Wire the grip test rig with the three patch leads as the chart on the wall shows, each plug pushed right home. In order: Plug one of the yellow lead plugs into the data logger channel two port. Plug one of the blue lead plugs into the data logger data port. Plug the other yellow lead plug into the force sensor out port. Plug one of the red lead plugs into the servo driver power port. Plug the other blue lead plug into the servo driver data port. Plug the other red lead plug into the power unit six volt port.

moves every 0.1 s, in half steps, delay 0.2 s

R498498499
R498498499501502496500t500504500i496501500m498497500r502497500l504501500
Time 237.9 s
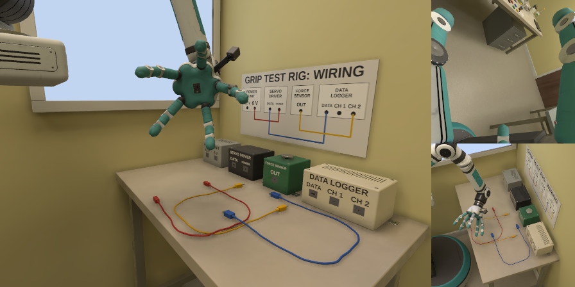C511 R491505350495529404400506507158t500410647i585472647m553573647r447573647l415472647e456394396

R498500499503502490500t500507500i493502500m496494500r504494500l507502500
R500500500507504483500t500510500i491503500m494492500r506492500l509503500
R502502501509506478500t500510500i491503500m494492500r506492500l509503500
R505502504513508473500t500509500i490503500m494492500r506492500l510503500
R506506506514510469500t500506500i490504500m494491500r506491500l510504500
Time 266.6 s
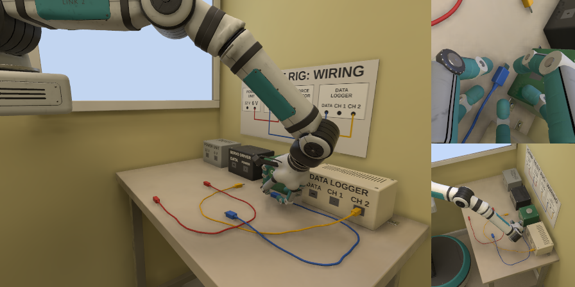C511 R549571415485572568588478542050t500467646i531490646m519526646r481526646l468490646e479461373

hold
hold
hold
R493502521
R490504539499502502500
R489504541
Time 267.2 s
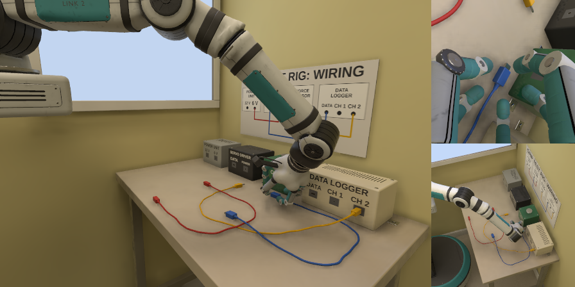C511 R549571415485572568588478542050t500467646i531490646m519526646r481526646l468490646e479461373

R491506527
R494512513
R496520505
R497520501
R496520501
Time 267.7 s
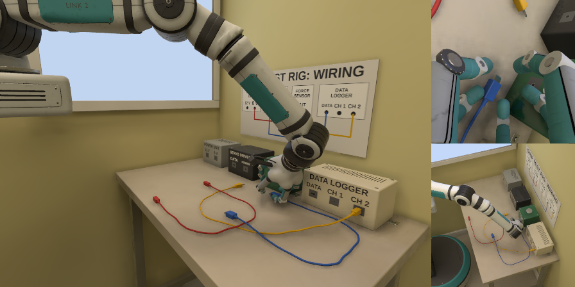C511 R547574422485572568589479541050t500467646i531490646m519526646r481526646l470490646e479462377

R494516504l492499503
R492514506l488498504
R487512502498500506500l486497505
R480510496494500513500l484497505
R476508488489500520500l482494505
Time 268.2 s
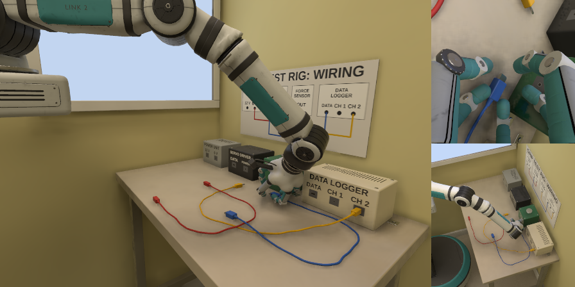C511 R547576421486573567589479542050t500467646i531490646m519526646r481527646l478493643e479463377

R471506480485500527500l482491505
R468504475480500531500l481490505
R464504474477500533500r499499500l481490505
R466504474481502527500l482490505
R469504478487502521500l482491505
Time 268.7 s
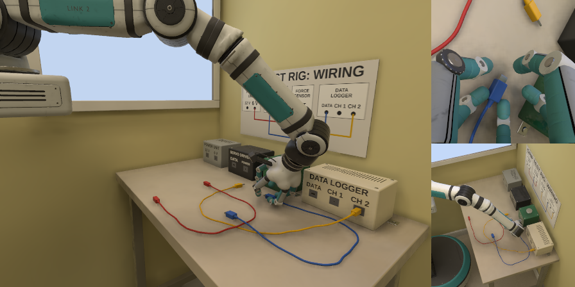C511 R542575417471578555590504543050t500467646i531490646m519526646r481527647l472493645e479464379

R480504483492500512500
hold
R498508499l485497503
R501508504501500503500l485498503
R501508504r500501500l485499503
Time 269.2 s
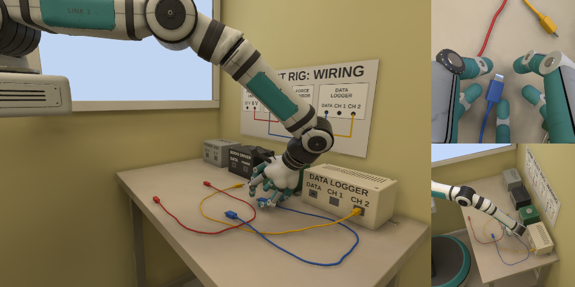C511 R538575413462579547589518541050t500467646i531490646m519526646r480526646l468486647e480466379

Rl486500503
R496508501l487501503
Rl487502503
Rt500501500i499500500m499499500r500500501l494506501
R496510499t500505500i496501500m497496500r502497500l502508500
R497512497t500508500i493502500m495493500r504494501l507509500
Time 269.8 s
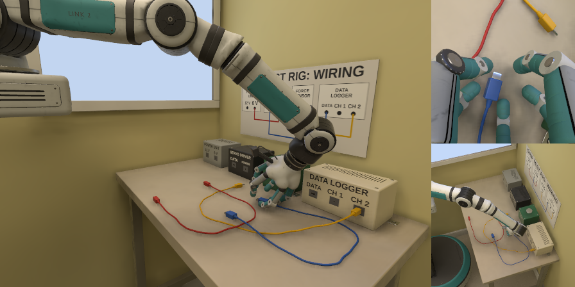C511 R539576414461579547589520541049t500467646i531490646m519526646r482526646l468483647e479468379

R497510497t500510500i490503500m494491500r504492500l509510500
R497508497t500511500i489504500m493491500r504491501l508508501
Rt500510500i489504500m493491500r504492501l500503501
R496504499t500502498i496501497m497496497r501495498l503505498
Rt500506494i488504491m492489490r505487490l512508491
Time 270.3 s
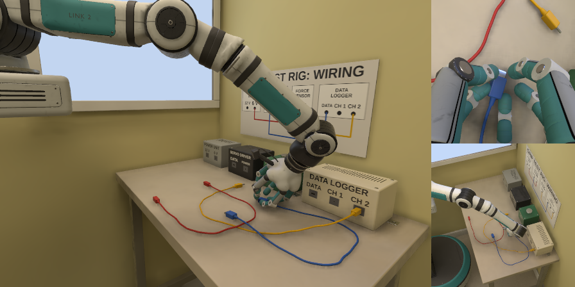C511 R539577413461579547589519541023t500481647i519494647m511516647r491518647l481489647e480470378

Rt500512489i481506484m488483483r511479482l521512484
Rt500514490i481506485m488484485r511478482l522513483
Rt500511494i486505490m491487490r509479486l521515485
R496490501i488505493
R495482503t500505498i495503498m494493495r503485493l513512492
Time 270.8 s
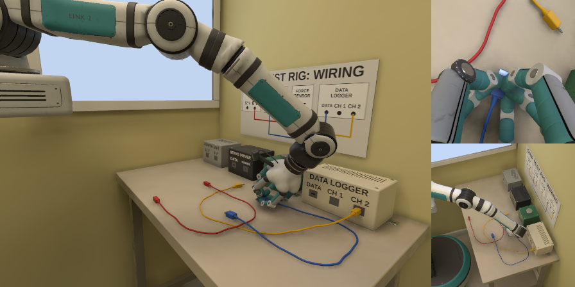C511 R539578413461579548589519541009t500488640i507497638m506508639r497515641l486488642e480470378

R497472503t500504498i496502498m494493495r502486493l511512492
R497466501
R496458501
R498454499
R498466499
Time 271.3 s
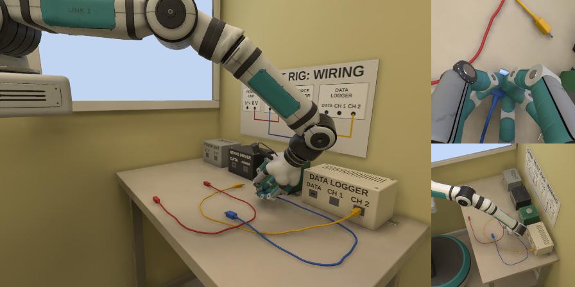C511 R538571413461579548589519541009t500488641i507497639m506508641r497515643l487489643e479462379

hold
hold
hold
hold
R499492497506510500500r503485492
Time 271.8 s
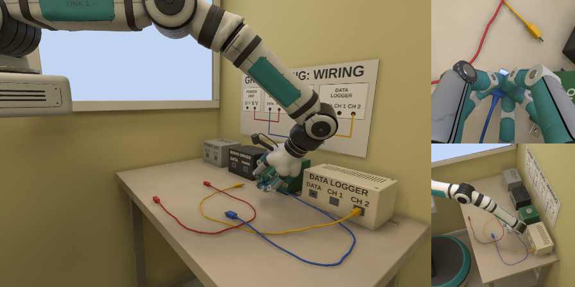C511 R538567413461579548589519541009t500488641i507497639m506508641r497515643l487489643e479459379

R502488494515522500500
R504488487521534500500
R505490483523544501500
R509492478525554502500t500505497i494503496m494492494r504484490l512512491
R512494476525560502500t500506497i493503495m493491493r505483490l514513490
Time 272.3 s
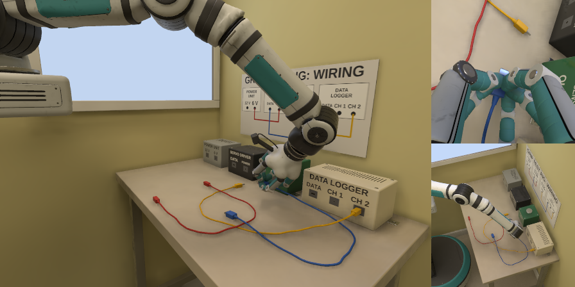C511 R540565412473571565596516522009t500488641i507497639m506508641r497516643l487489643e479454372

R512498475522564503500t500507496i492504494m492490492r506482488l515513489
R514500475518566504500t500509495i489504492m490488490r507480486l517514487
R514502475513566504500t500510493i488505491m490486488r508479485l518515485
R516502476510566507500
R521502475506566508500
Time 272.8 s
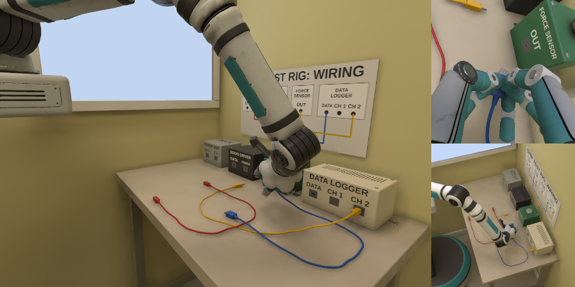C511 R545564406515557581593520468009t500488641i507497639m506508641r498515642l487489643e476446363

R522504476501568509500r506479486l519515485
R524506476497568510500
R528508478495566509500t500509494
R530510484494560511500
R532512491494552511500
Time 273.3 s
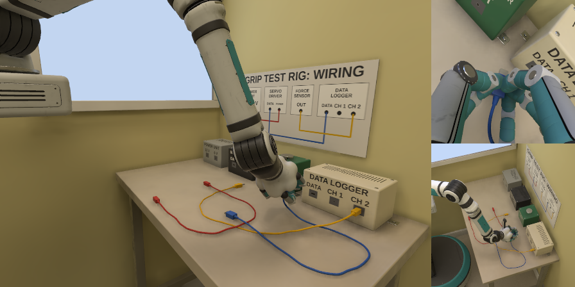C511 R553566399555559559556527421009t500489641i506497638m507508641r498515642l487489643e474438366

R529514501496538507500
R527512509497526503500
R517506507497514501500t500507496i492503494m491489491r505482489l516513488
Rt500505497i494502496m493491493r503484491l513512490
hold
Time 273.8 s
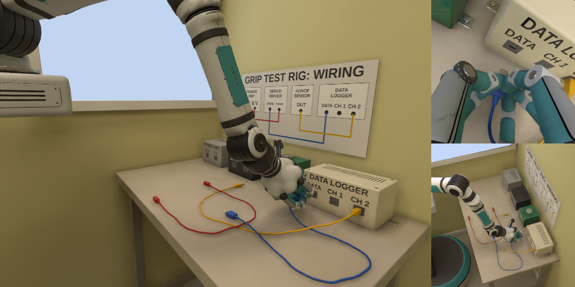C511 R561570398566565538527527407009t500489641i506497639m507508641r498515642l487489643e475438374

Rr503483490
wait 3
R500498500
hold
hold
R498496499
Rr504483490
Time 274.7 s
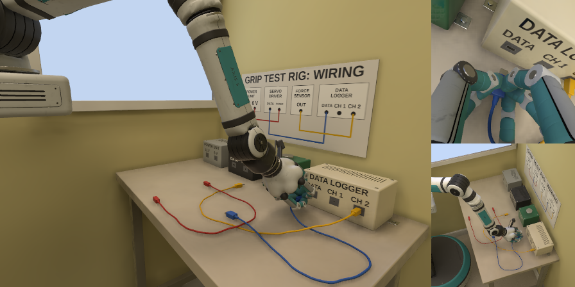C511 R561570398566565538527526407009t500488641i507497639m507508641r498515642l487489643e475438374

R503496503503500499500
R513498511504500499500
R522498516505500497500
R526498519505500497500l514513490
R520498517
R515498511502500501500
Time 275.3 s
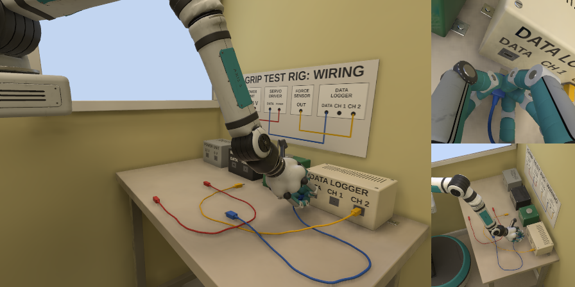C511 R565570400567563539527529408009t500488641i507497639m507508641r498515642l487489643e476441375

R510496507
R506496506
R504498506
R506498506t500507496i492503494m492490491r504482489l515513488
Rt500509494i490504492m490488489r506480487l518514486
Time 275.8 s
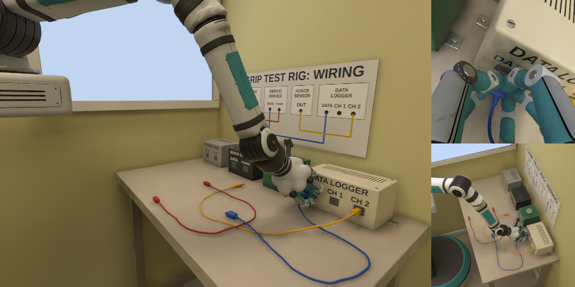C511 R569570403566563540527530408009t500488641i507497639m507508641r498515642l487489643e476442376

Ri489504491m490487488r507479485l519515484
Rt500510494l519515485
Ri489504492r507479486
hold
R505498504501500498500t500515489i482506485m485480481r511473478l526518477
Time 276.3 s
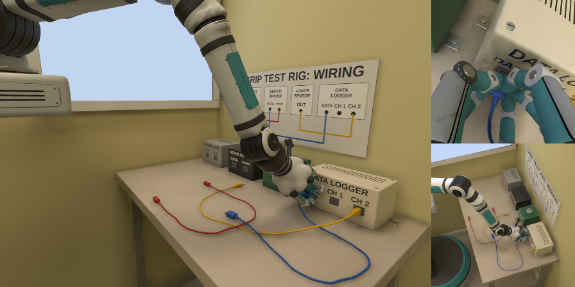C511 R569570403566563540527530408009t500488641i506497638m507508640r498515642l487489643e476442376

R508498507501500496500t500517488i481507483m484479479r512472476l527518475
R512498508504500495500t500517487m484479478l527518474
R513498511504500495500
R515498511502500494500r511472476
R519498512502500494500
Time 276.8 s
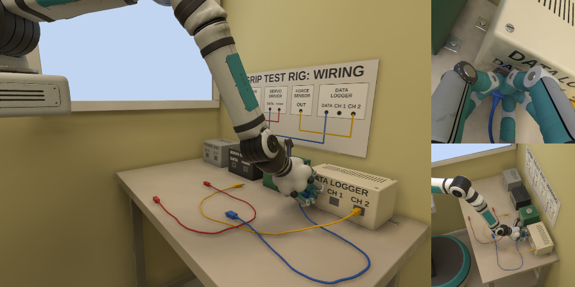C511 R569570404568561541527531409009t500489641i504498637m507508640r499515642l488489642e476444376

R516500509504500495500l526519476
hold
R512498508
hold
hold
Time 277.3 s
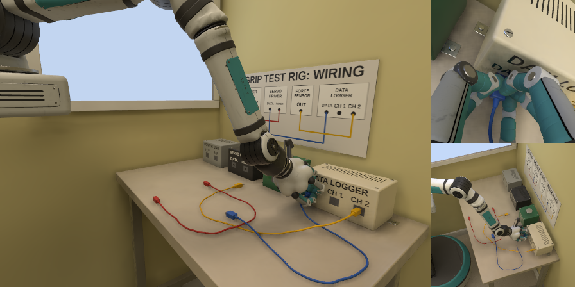C511 R570570405569559542528532410008t500490640i504499636m508508641r500515641l490488641e477445376

R507498504
R502498501
R499498497
R495498496
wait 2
R498498499t500513491i486504489m484481481r510475480l522516480
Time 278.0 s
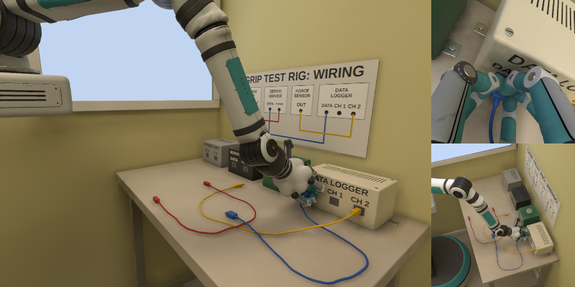C511 R570570404569558543529532410009t500490640i504499636m508508641r500515641l490488641e477444376

R500498500t500506496i495502496m489489489r505482488l514513488
Rt500490503i513496505m501505500r493498499l496506499
Rt500479506i526492510m510517506r484511505l481500505
R497498497t500479506i526492510m510519506r482514506l478500506
R491496495i523493508r482513505l479500505
R489492494t500491502i520494505r489507502l490501501
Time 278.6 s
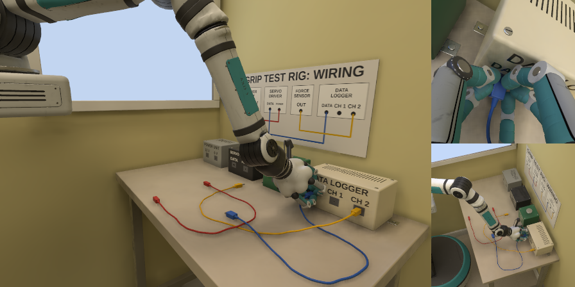C511 R569571404569559542528532410035t500474645i517494642m515520645r488522645l476489645e477445376

R484492491t500495501i518494504r496501500l498501500
R488494492t500499500i516495503m501501500r501498499
Rt500501500i511496503r502498500
Rt500502500
Ri506498502
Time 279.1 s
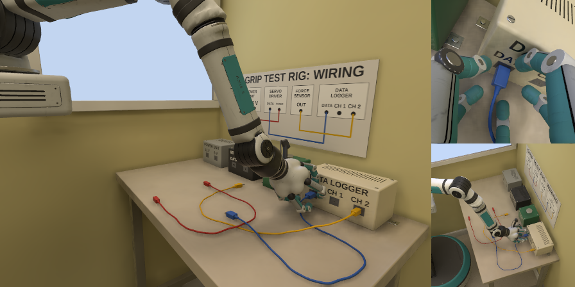C511 R567570402569558542528532410052t500466647i535489647m519527647r480527646l468489647e476443375

R497494501i505498502
R491478495i504498502
R482462492
R459456495497500503500i498500500
R438462510496498507500i494502498
R424472534493494508500i493502498
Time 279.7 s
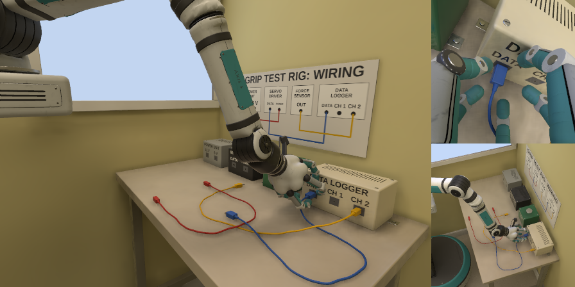C511 R564565401569559542528532409050t500467647i539487649m519527647r480527647l468489647e474435374

R418484558493490508500
R418492572493486508500
R421496578491484508500
R423498578491482508500
R424502581492482506500
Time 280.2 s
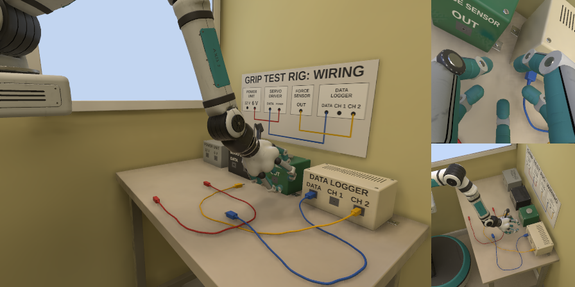C511 R544560413562566543534528410050t500467647i532489647m519527647r480527647l468489647e467423383

R426510581492482506500
R428516580492480506500
R438522568492482504500
R449530555492484504500
R468534536495490503500
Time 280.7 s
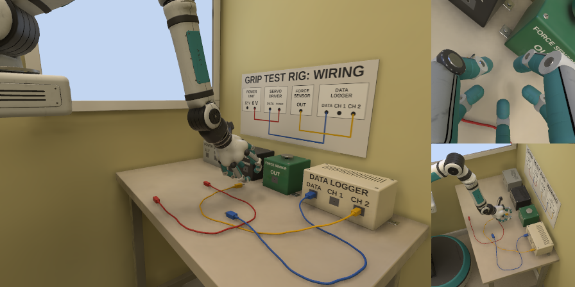C511 R524563434550573547547523415050t500467647i532489647m519527647r480527647l468489647e463421397

R484530518497494503500
R492518506
hold
hold
hold
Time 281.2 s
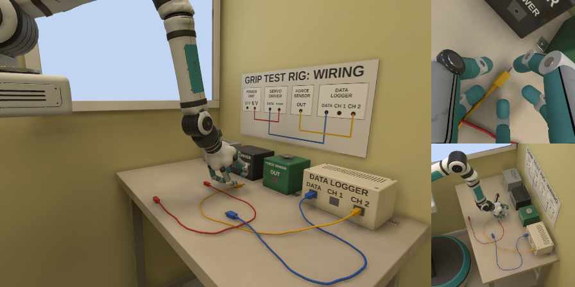C511 R518570441546575547552520417050t500467647i532489647m519527647r480527647l468489647e464425402

hold
hold
R499500496
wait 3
R506500502500512500500t500504500i496502500m498497500r503497500l504501500
R515502507500524500500t500506500i495502500m497496500r503495500l505502500
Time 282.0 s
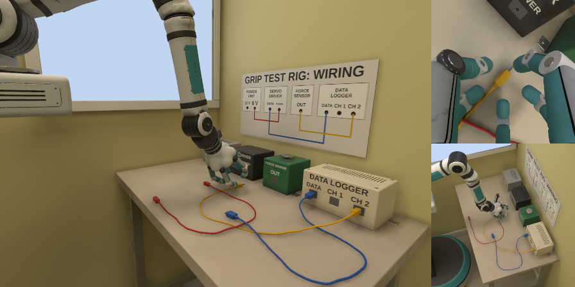C511 R518570441546575547552521417050t500467647i532489647m519527647r480527647l468489647e464425401

R519506512500532500500t500505500i495502500m497496500l505502500
R521506513500536500500t500507497i491503496m495492496r506492496l509503496
R515508507498526499500t500501500i499501500m499499500r501499500l502501500
R506510502499514497500t500499500r500501500
R503516499
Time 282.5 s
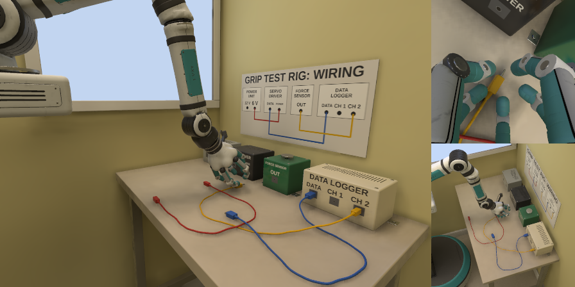C511 R523572443555576535531521407034t500475646i524492645m515520645r485520645l476492645e462427409

R501520498m501501501
R499520497
R499514497
R498508499l497500501
R500506500r497501502
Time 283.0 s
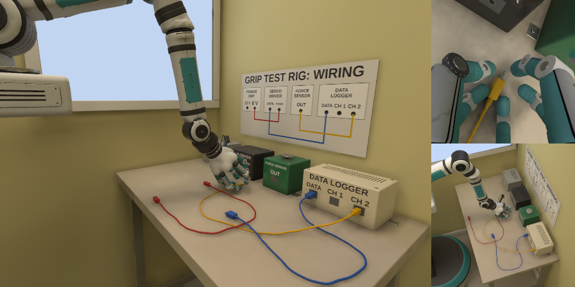C511 R523576443557575533528520406038t500472646i526492647m516522647r486521645l477491646e463431410

Rr495502502l494500502
Rr494502503l493500502
Rt500501500i498500500m499498500r496501502l496501502
Rt500505500i494501500m497495500r499498502l501502502
Rt500508501i491502500m495493500r501495502l505503502
R498504499t500510500i489503499m493491499r503493501l507504501
Rt500511500i489504500m493490500r499498501l500502501
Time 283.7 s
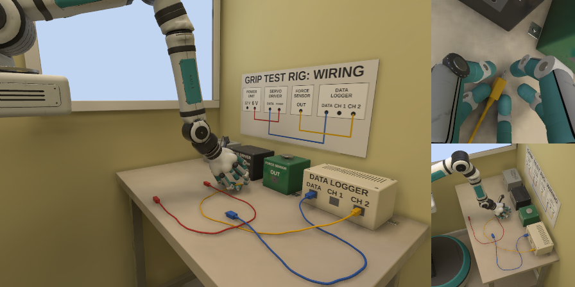C511 R523577443557575533527520406032t500475646i523492647m515520647r489519645l480492645e463431410

Rt500506499i495502499m496495499r496502500l495501500
Rt500505500i495502500m497496500
Rt500502498i496502497m497496497r501494498l505504498
Rt500509494i486505490m491488490r508484492l516508492
Rt500517488i476508481m485480481r515475483l527511483
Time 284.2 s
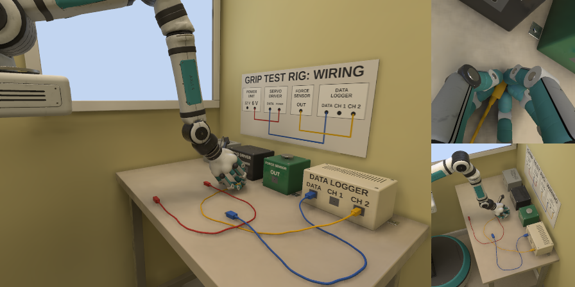C511 R523577443557575533528520406015t500487647i512496647m508511647r490518645l482492645e463432410

Rt500517488i475508480m486479480r515474480l527513480
Rt500518487i474508478m484477478r515473478l528515477
hold
R499500497
hold
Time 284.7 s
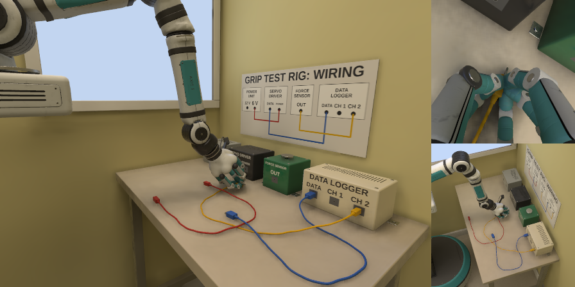C511 R523577443557575533528520406004t500492643i508498643m505507643r495513644l488491644e464432410

R497500497
hold
hold
hold
R500492500
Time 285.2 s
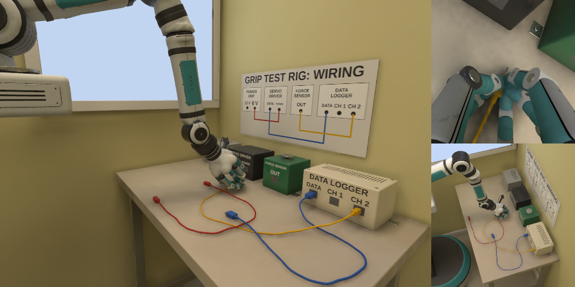C511 R523577443557575533528520406004t500492643i508498643m505507643r495513644l489491644e464432410

R502484501
R502474501
R501466498
R501456498
R501454498
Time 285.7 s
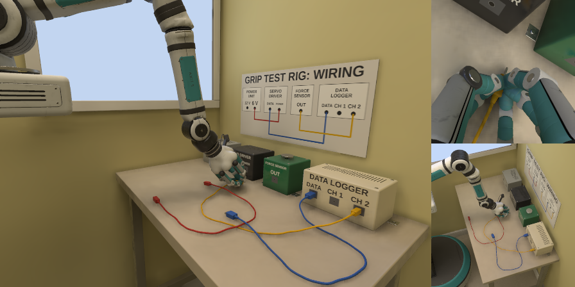C511 R523573443557575533528520406004t500492643i508498643m504507643r495513644l489491644e462428410

R500468500
R498488499
hold
hold
R505488483503498499500
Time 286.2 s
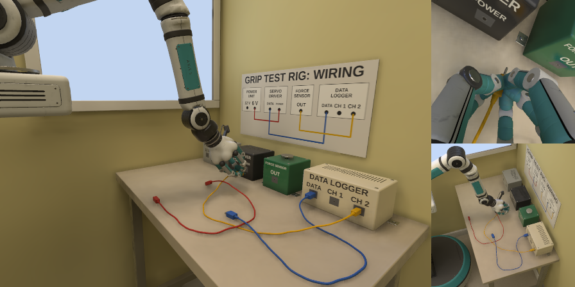C511 R523567443557575533528520406004t500492643i508498643m504507643r495513644l489491644e459423408

R515482465506496496500
R527486441507496492500
R538500428509496490500
R546512429511494491500
R551520441511494491500
